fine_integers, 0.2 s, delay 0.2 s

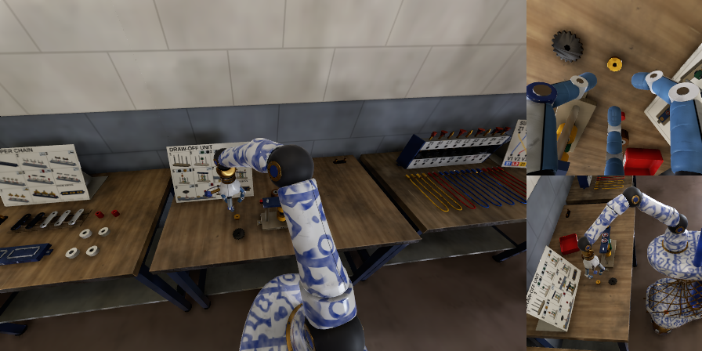R 530 243 988, -1 0 -100, 100 -5 -1, 46, tips 0 -31 147, 27 16 147, -27 16 146. Base. Camera 23 145 1621, 73 -6 -68, -8 -100 0
52973,24270,98790,-22741,-21654,108,4647,0,-3116,14671,2688,1558,14666,-2710,1602,14641,0,0,0

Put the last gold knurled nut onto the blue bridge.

53073,24030,95661,-22761,-21630,99,4636,0,-3173,14589,2683,1548,14671,-2706,1597,14634,7,1,0
